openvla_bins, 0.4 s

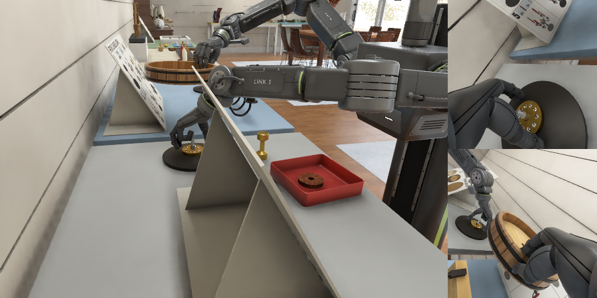R -58 -271 1064, -26 96 4, -51 -10 -85, 4, tips 14 31 104, 18 48 106, 5 48 105, -10 48 102, -22 55 91. L -81 -8 832, -1 91 41, 96 12 -26, 71, tips 13 3 105, 20 -81 106, 5 -81 106, -8 -34 55, -18 -33 50. Base. Camera 366, 1 -91 -41

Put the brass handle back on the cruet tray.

128 128 128 128 128 128 0 128 128 128 128 128 128 128 128 128 128 128 128 128 128 128 131 103 118 128 128 128 225 128 128 128 128 128 128 128 128 128 128 128 128 128 128 128 128 128 128
